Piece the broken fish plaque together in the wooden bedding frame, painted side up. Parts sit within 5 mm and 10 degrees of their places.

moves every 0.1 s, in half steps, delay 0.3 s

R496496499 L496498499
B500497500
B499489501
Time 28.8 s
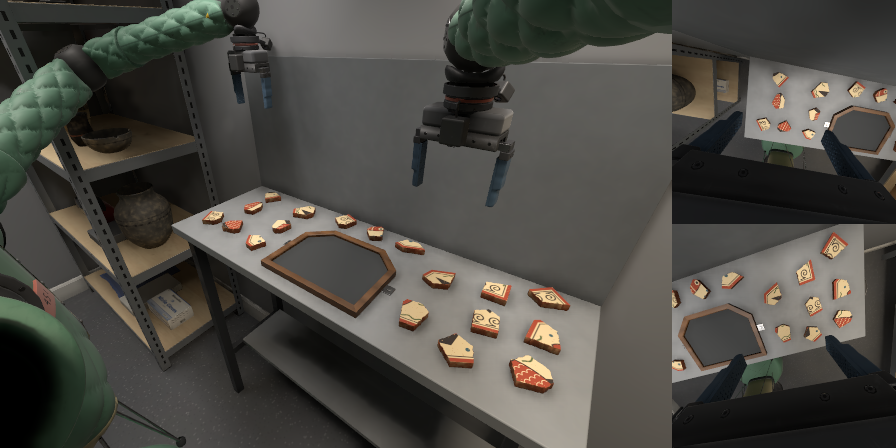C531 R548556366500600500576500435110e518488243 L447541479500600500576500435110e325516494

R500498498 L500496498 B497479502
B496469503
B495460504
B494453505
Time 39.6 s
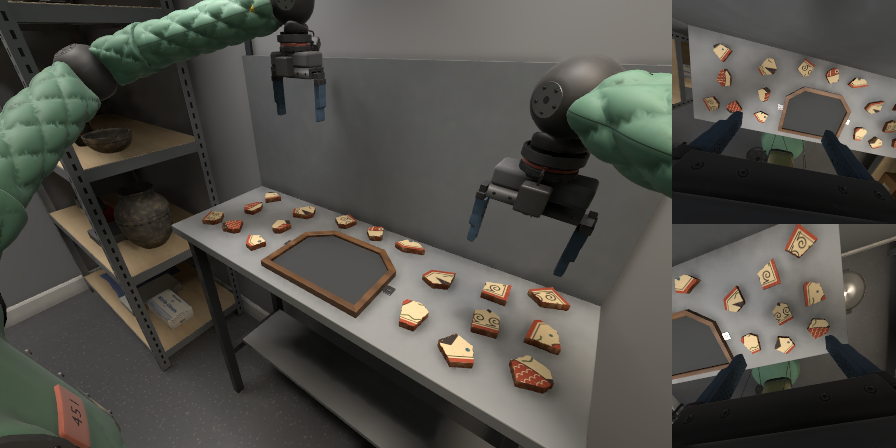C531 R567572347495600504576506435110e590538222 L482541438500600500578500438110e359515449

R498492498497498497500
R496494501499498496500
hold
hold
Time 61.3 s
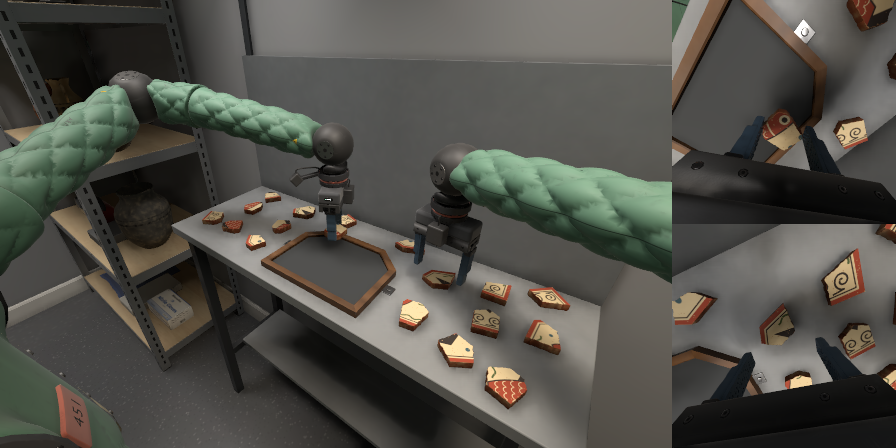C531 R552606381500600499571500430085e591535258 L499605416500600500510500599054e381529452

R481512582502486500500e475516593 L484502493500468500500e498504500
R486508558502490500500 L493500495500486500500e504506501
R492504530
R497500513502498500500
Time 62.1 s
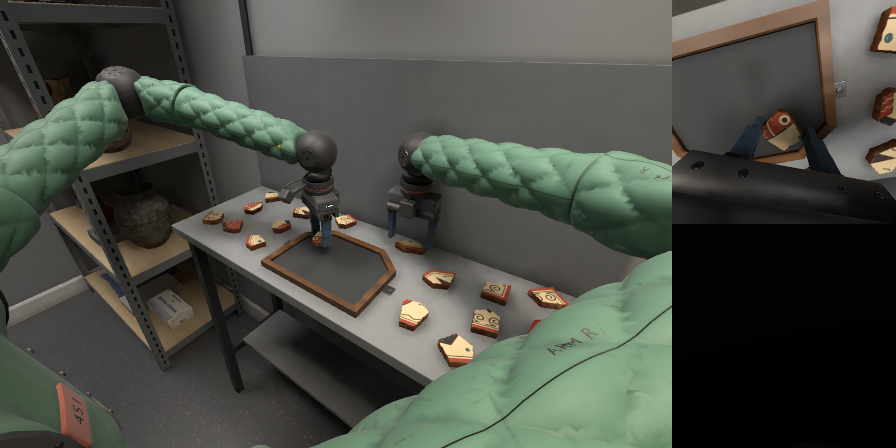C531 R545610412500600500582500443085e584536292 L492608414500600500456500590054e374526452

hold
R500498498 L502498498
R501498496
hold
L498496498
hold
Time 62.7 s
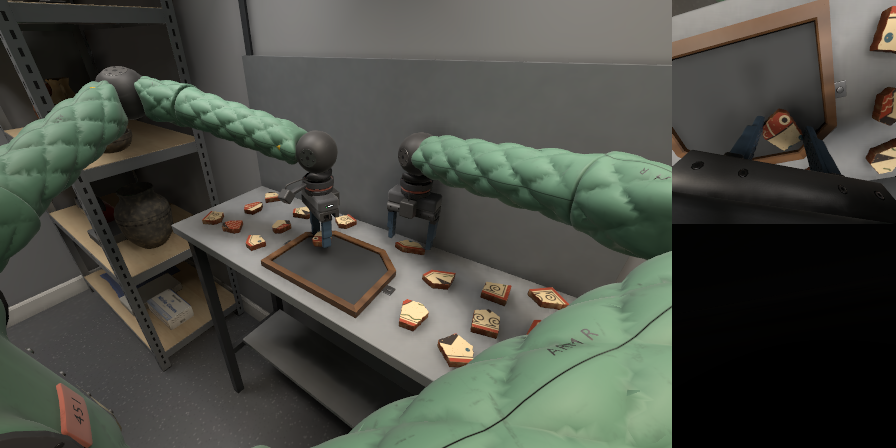C531 R545610412500600500582500443085e584536292 L492608414500600500456500590054e374527452

hold
R498500500 L498500498
R498504498 L498504498500498500500
R498510498 L498508498
R500512498 L498512498
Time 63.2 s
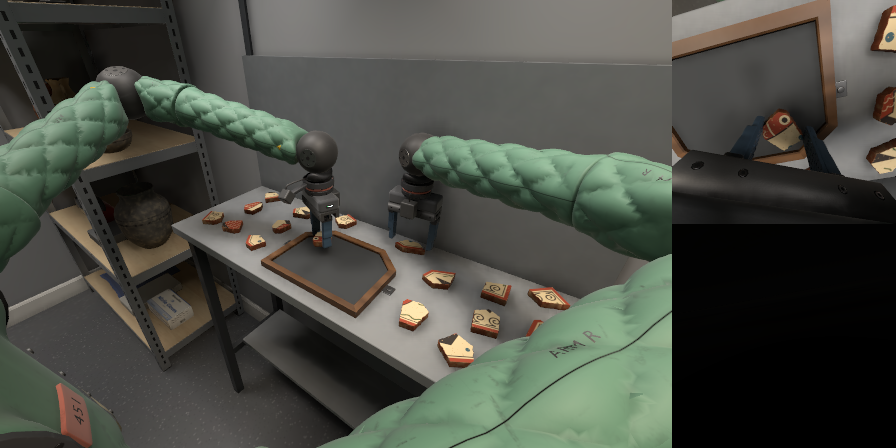C531 R546610412500600500582500443085e584536292 L492608414500600500457500590054e374526452

R500514498 L500514498
R500512498 L500512498
R498508498 L500508498
R498502498 L498506498
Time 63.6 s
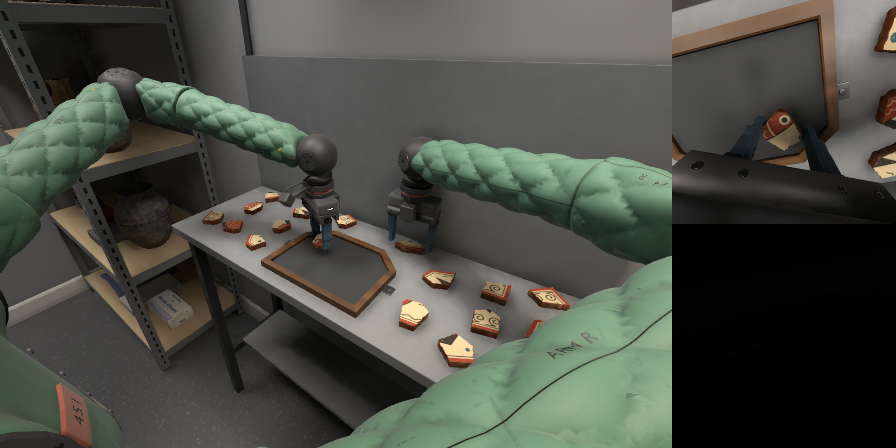C531 R546613412500600500582500443085e584538292 L492611414500600500456500590054e375528453

L498506498
R500498498
hold
hold
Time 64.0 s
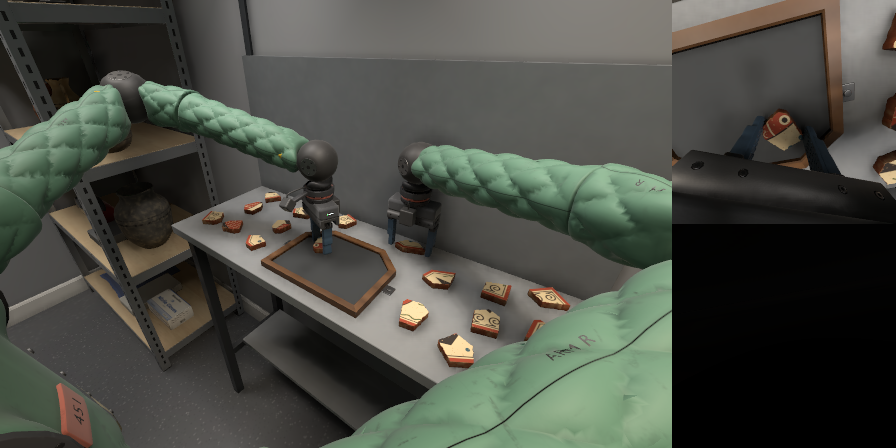C531 R546615412500600500582500443085e584539293 L492613414500600500456500590054e375529453

R498498498500500500460 L500500498500500500510
R498498498500500500460 L500500498500500500506
R500496498500500500460
R500496498500500500490
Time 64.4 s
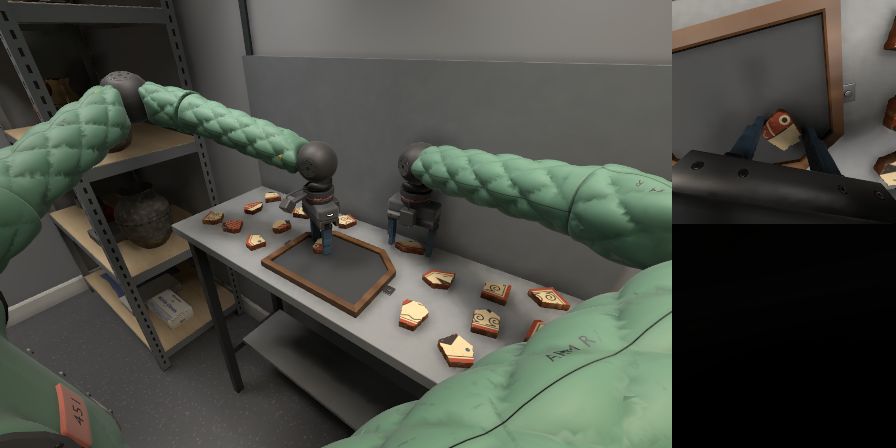C531 R546615412500600500582500443085e584539293 L492614414500600500456500590054e375529453

R498496498500500500490
R498490498500500500490 L498494498
R498482498 L498486498
R498466498 L498474498
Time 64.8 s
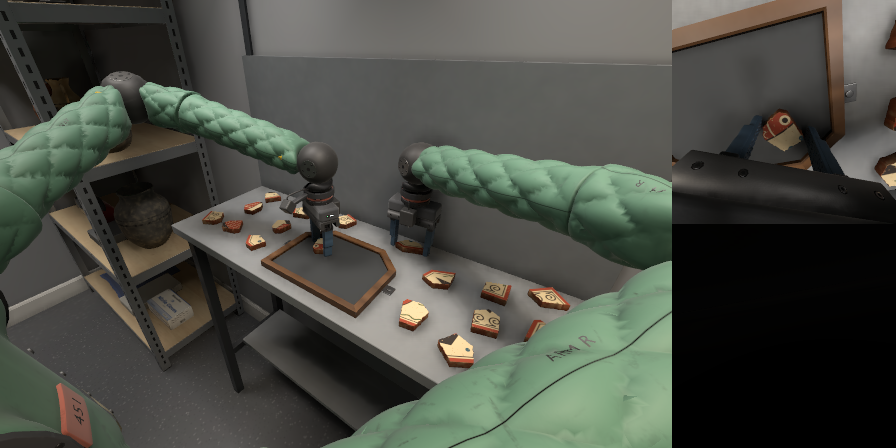C531 R546615412500600500582500443074e584539292 L492614414500600500456500590060e375529453

R498452498e493484508 L498464500500498500500
R492448500 L493464516500484500500
R480458500 L486470540500464500524e481490498
R466476503500494500500 L477482571500438500500e465494499
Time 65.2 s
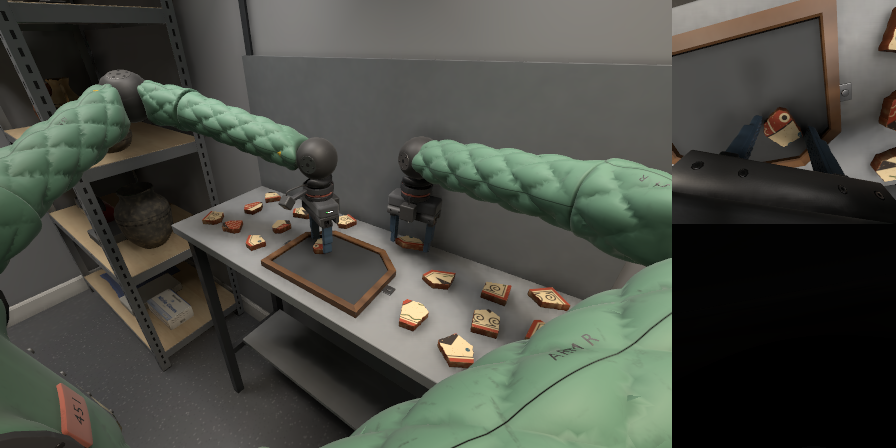C531 R545611411500600500582500443074e584538292 L492611414500600500456500590060e375528453

R455488510500486500500 L468492597500414500500e455502502
R452496513500462500500 L463500611500402500500e456510504
R450496513500432500500 L460504617502396500500e458510503
R452498513500410500500 L462510609502402500500e468512503
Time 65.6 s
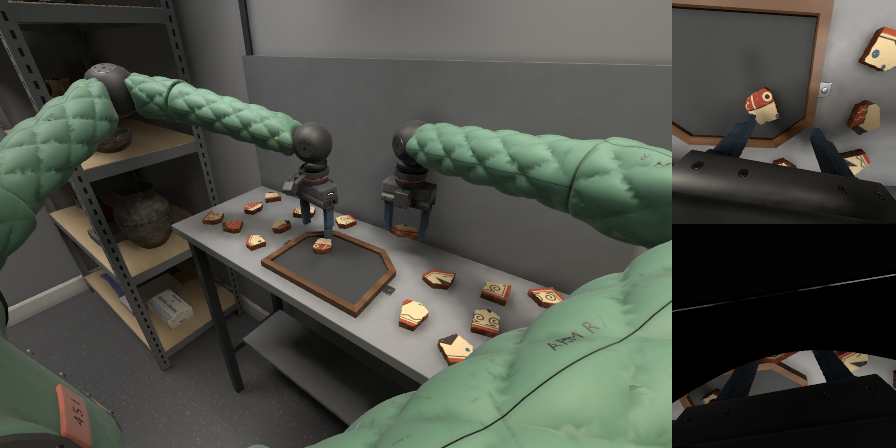C531 R542604412500600500583500444074e583533293 L489606422500600500433500575077e369525452

R452498513500396500500 L466512599500408500500e478512503
R454498512500390500500 L474510579500426500500
R454496514500386500500e487528542 L482508557502448502500
R454498512500388500500e485524542 L490504531502470502500
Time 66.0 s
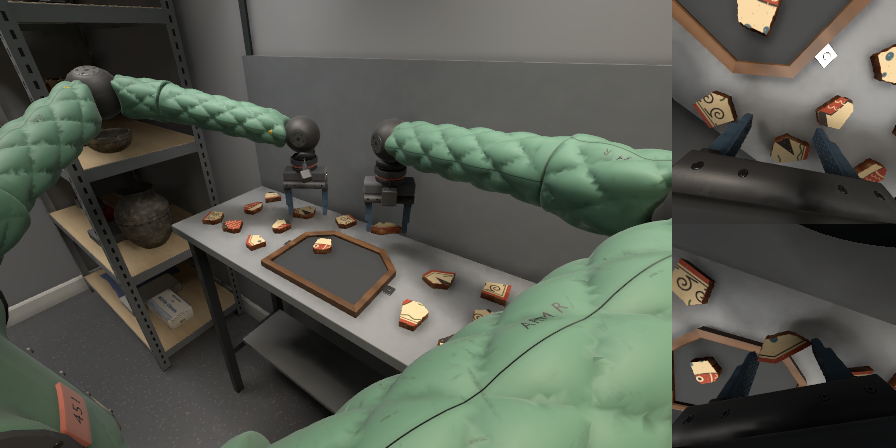C531 R531604415500600500599500487074e581534299 L481608447500600500400500510084e357526452

R454496512500388500500e484522540
R454496512500388500500e484522540 L500496500
R454496512500388500500e484526540 L500496498500500500500
R454498512500388502500e484524538
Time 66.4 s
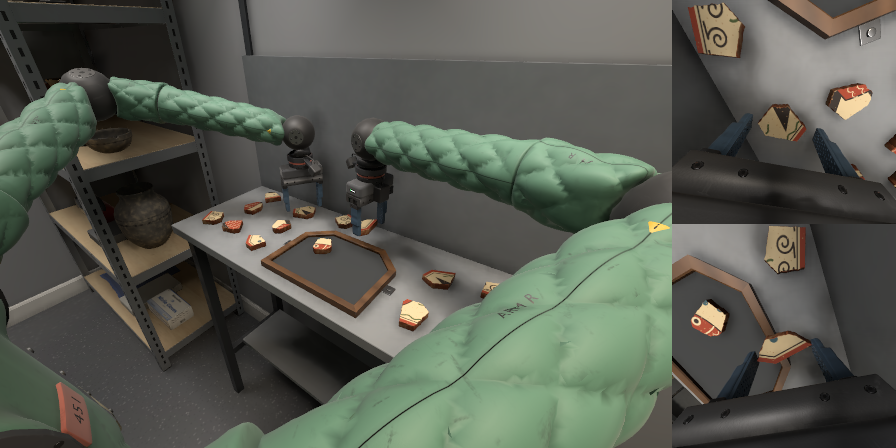C531 R520604419500600499569500573074e578538306 L477610461500600500406500467084e353527452

R451500511500386502500e482524539 L501498496
R451498511502388500500e482526539
R451504511502386500500e480530541
R453510510500390500500e480528539
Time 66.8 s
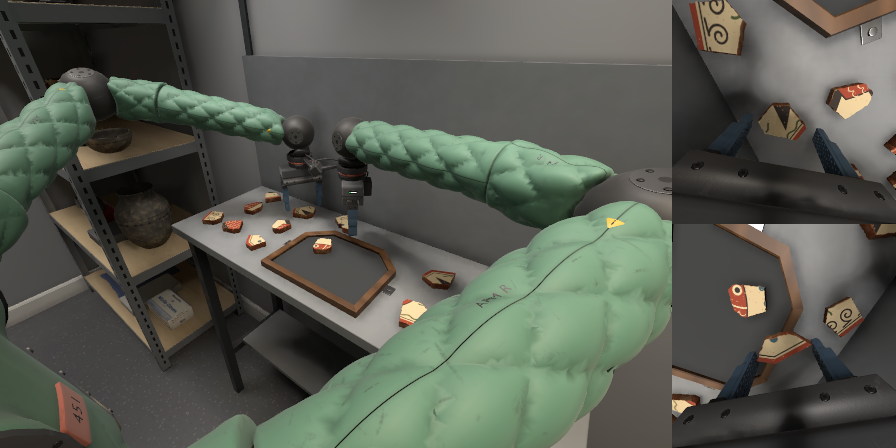C531 R510604422500600499491501600074e575541314 L477610461500600500406500467084e353527452

R457512509500398500500e479526537
R467510507500420500500e484524530
R477508505500444502500e489522523
R488504501500470502500
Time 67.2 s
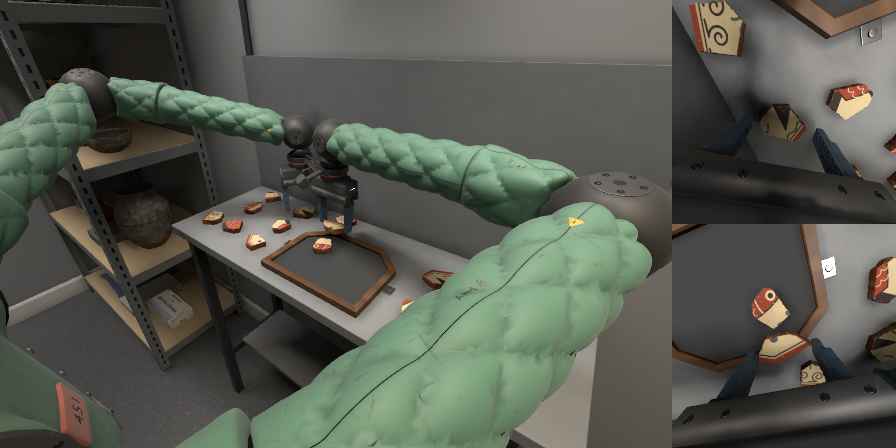C531 R500605425500600500426500568074e572545321 L477610461500600500406500467084e353527452

R495500497500486500500
hold
L500496498
hold
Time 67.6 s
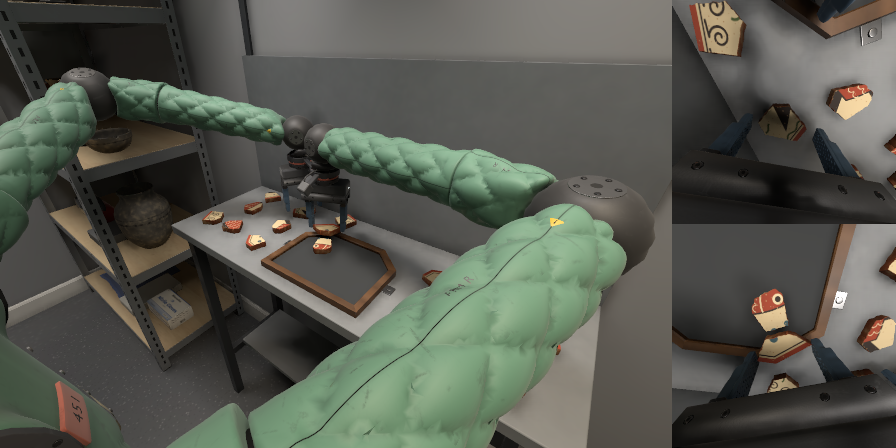C531 R495608427500600500404500529074e570547324 L477610461500600500406500467084e353527452

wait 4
R502496498 L501496496
hold
hold
hold
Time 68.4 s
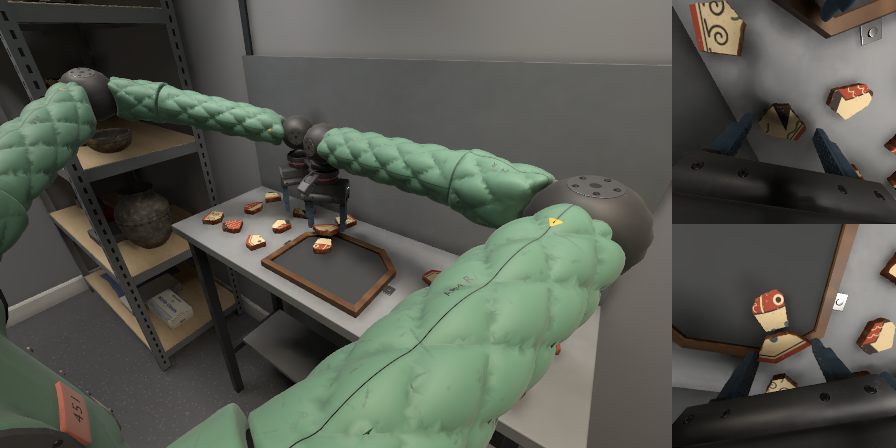C531 R495608426500600500404500527074e569547325 L477610461500600500406500467084e353527452

L500500498
R500498498 L500504498
R500502500 L500510498
R500504500 L501514496
R500506498 L501516496
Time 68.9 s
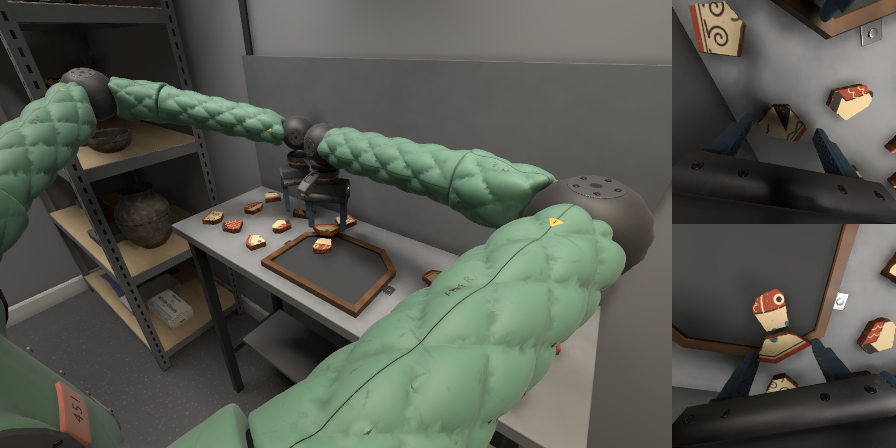C531 R495608427500600500404500527074e569547325 L477610460500600500406500467084e354527452

R501506496 L500514498
R501504494 L500510498
R498504492 L500504498
R499506494
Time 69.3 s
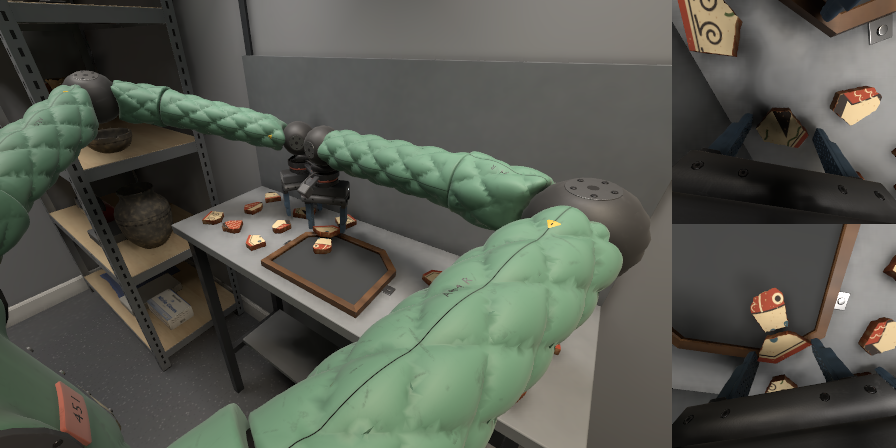C531 R495609427500600500404500527074e569548325 L477614460500600500406500467084e354528453

R499508496 L500498498
R502508498
R502508498
R502504498
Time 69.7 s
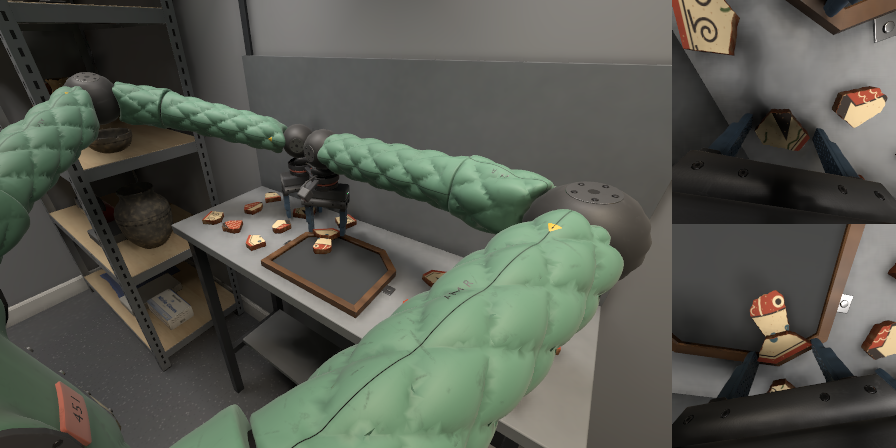C531 R495611426500600500404500527074e570549325 L477616460500600500406500467084e354529453

R500502500
R500500500
hold
hold
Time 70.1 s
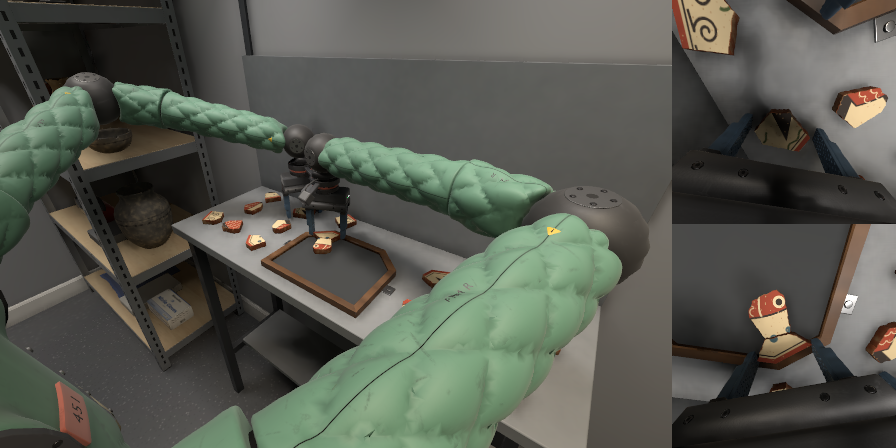C531 R495613426500600499404500527074e570551325 L477616460500600500406500467084e354529453

R500500500502500500510 L500496498500500500460
R500500500502500500506 L502496498502500500460
L502496498502500500460
R500500498500500500500 L499498496500500500460
L499498496500500500490
L500498498500500500490
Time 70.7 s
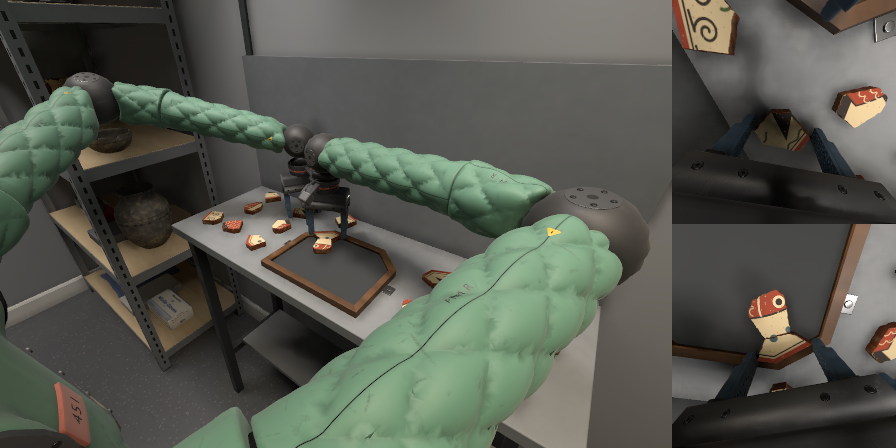C531 R495613426500600500404500527084e570551325 L477616460500600500406500467071e354529453

R500496498 L500494498500500500490
R500490498 L500486498
R501478496 L502474498
R501466494 L499464496
R508464482500506500500 L495462495
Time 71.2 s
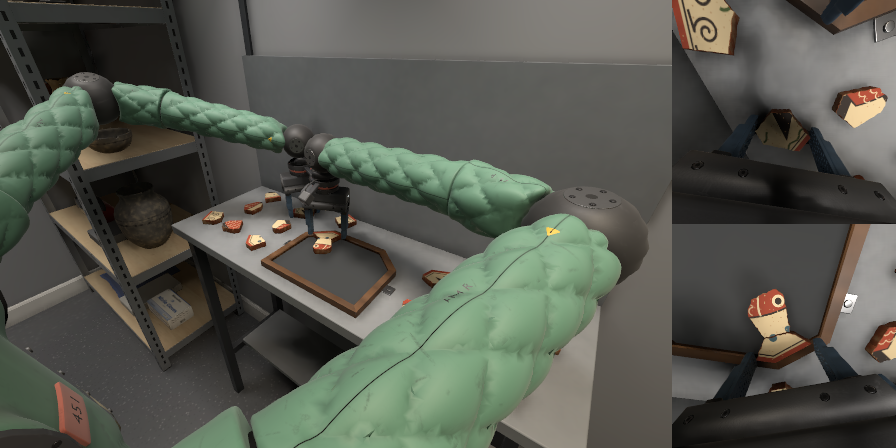C531 R495613426500600500404500527079e570551325 L477616460500600500406500467070e354529453

R521472463500514500500e518492471 L487470497
R538482439500522500488e532490448 L481480496
R555488412500532500500e546496420 L473488498e485502499
R562494398500538500500e553506405 L467496499e481502498
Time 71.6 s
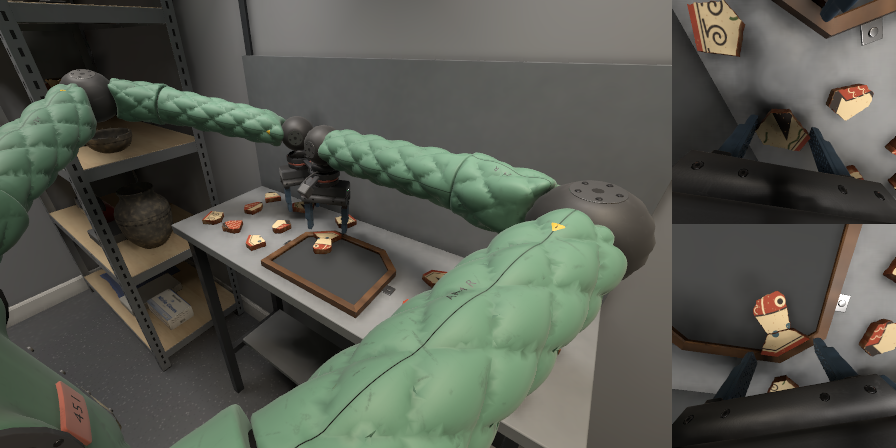C531 R496608425500600500404500529080e571548323 L477610460500600500406500467070e353527452

R566496391500540500500e553508394 L465496499500502500500
R566498389500540500500e547506389 L463498500500516500500
R564498392498540500500e541506389 L463502500500536502500
R565498394498540500500e535508388 L465506499500556502500
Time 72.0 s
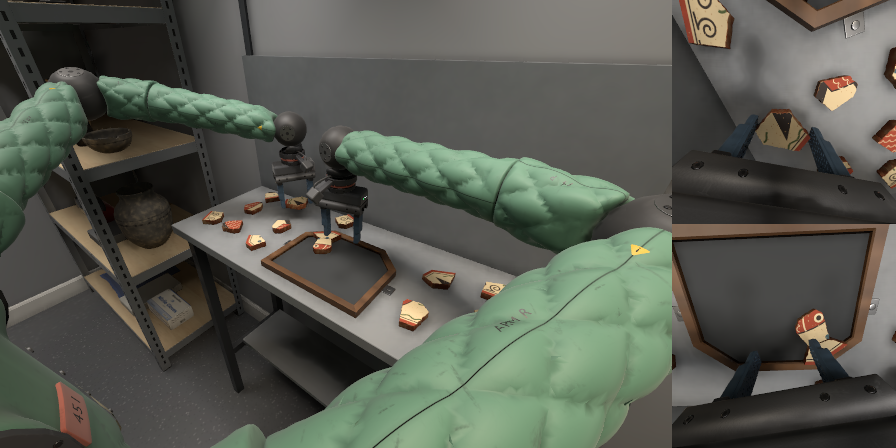C531 R504606411500600500411500546068e580546306 L472608460500600500406500467070e347526451

R566498391498542500500 L469506499500574500500
R568498389500542500500 L475506497500574500500
R568500389500540500500e519514371 L481504498500556500500
R568502389498540500500 L489502498500534500500
